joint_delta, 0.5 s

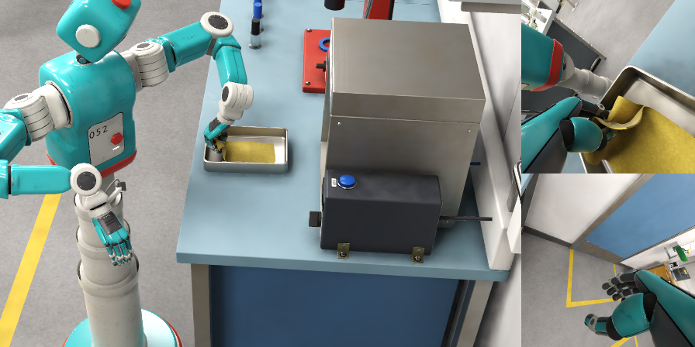R joints 115 61 -113 125 -120 65 -108, 359 -158 1000, 0 0 -100, 100 0 0, 34, tips 10 9 82, 14 52 83, 3 53 83, -8 53 80, -18 55 72. L joints 110 105 -124 133 96 -84 -105, 154 265 910, 18 19 -97, 66 71 26, 0, tips 10 -31 80, 15 -38 83, 3 -37 82, -8 -32 81, -18 -33 72. Torso joints 382. Camera 1360 -719 2215, -55 51 -67, 67 75 2

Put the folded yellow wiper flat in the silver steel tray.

R500500500500500500500501t500500500i500499500m500500500r500499500l500500500 L502492504480522491486514t500513503i498496499m500494500r500490500l500489500
